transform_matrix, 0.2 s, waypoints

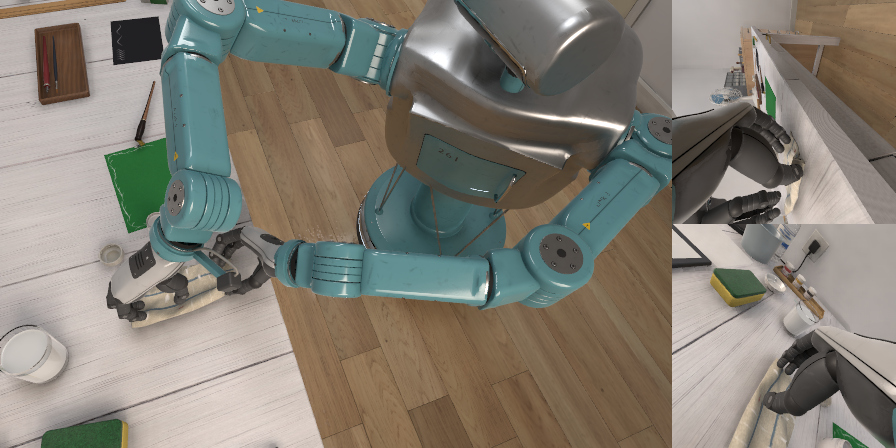R 716 -340 790, 0 1 -100, 73 -68 0, 40, tips 15 20 124, 21 75 125, 4 74 125. L 626 -286 765, 53 -50 -69, 64 77 -6, 32, tips 15 -25 124, 21 -75 126, 4 -70 125. Camera 840 -50 1430, -49 -16 -86, -42 91 7
right matrix: 0.684 0.729 0.001 0.716 0.729 -0.684 0.006 -0.340 0.004 -0.003 -1.000 0.790; gripper: 0.040; thumb: 0.015 0.020 0.124; index: 0.021 0.075 0.125; middle: 0.004 0.074 0.125
left matrix: -0.561 0.638 0.527 0.626 0.408 0.767 -0.495 -0.286 -0.721 -0.063 -0.691 0.765; gripper: 0.032; thumb: 0.015 -0.025 0.124; index: 0.021 -0.075 0.126; middle: 0.004 -0.070 0.125

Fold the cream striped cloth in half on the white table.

right matrix: 0.684 0.729 -0.001 0.716 0.729 -0.684 0.007 -0.336 0.004 -0.005 -1.000 0.779; gripper: 0.042; thumb: 0.015 0.019 0.124; middle: 0.004 0.076 0.125
left matrix: -0.559 0.638 0.529 0.627 0.411 0.768 -0.491 -0.285 -0.720 -0.057 -0.692 0.763; gripper: 0.031; thumb: 0.016 -0.025 0.124; index: 0.021 -0.074 0.126
